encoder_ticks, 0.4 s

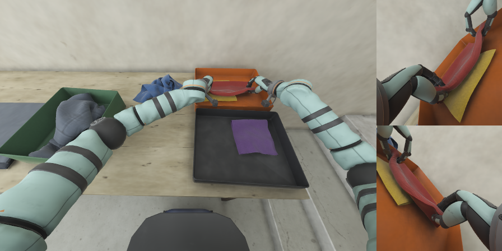R joints 47 56 -21 89 66 -43 19, 693 -293 839, 43 15 -89, 84 30 46, 2, tips 14 34 103, 18 48 104, 3 48 104. L joints 81 17 -55 71 29 -59 72, 695 -96 839, 42 -17 -89, -82 35 -45, 6, tips 13 -29 104, 18 -48 105, 3 -48 104. Torso joints 139. Base. Head 0 40. Camera 214 -1 1238, 56 0 -83, 0 -100 0
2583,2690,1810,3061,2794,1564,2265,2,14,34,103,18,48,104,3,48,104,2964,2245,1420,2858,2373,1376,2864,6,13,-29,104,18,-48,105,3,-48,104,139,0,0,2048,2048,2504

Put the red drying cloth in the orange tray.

2554,2700,1813,3092,2790,1561,2279,0,14,40,100,17,43,102,3,46,103,2943,2248,1420,2891,2374,1347,2875,0,14,-39,100,17,-40,102,3,-46,104,139,0,0,2048,2048,2504
